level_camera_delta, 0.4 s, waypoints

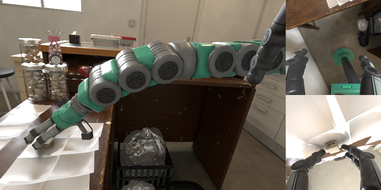R -249 297 384, -70 72 2, -24 -20 -95, 45, tips 0 -29 146, 12 28 147, -12 38 146. L 135 36 137, 0 100 0, 24 0 97, 126, tips 0 75 145, 12 -74 147, -12 -74 147. Camera 323, 3 35 94, 100 -9 0

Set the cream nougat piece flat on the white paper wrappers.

R510446500500500500497t500499500i500501501m500492500 L500500500
